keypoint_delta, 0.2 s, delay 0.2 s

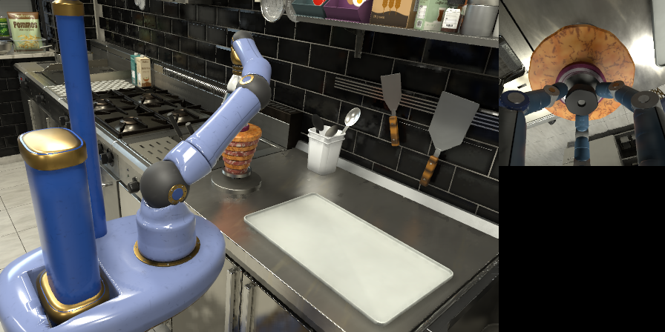R -13 413 1332, 0 100 0, -26 0 -97, 39, tips 0 -28 146, 24 14 146, -24 14 146. Base. Camera 673, 2 41 91, 100 -6 0

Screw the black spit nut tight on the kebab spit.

R500500500511500491490500509t500499500i499499500m505497500 B500500500
